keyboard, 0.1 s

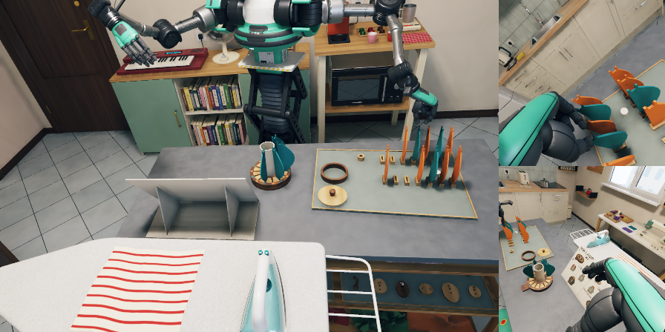R -422 425 1204, 38 90 19, 45 -1 -89, 96, tips 15 -12 123, 21 106 124, 4 106 125, -13 107 122, -28 104 102. L 558 769 1095, 0 100 0, -98 0 21, 5, tips 15 -33 125, 16 -61 125, 7 -43 74, -10 -40 66, -21 -39 60. Base. Camera 1764, -8 63 77, 99 13 0

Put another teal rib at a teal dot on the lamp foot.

L> d1 f11 i1
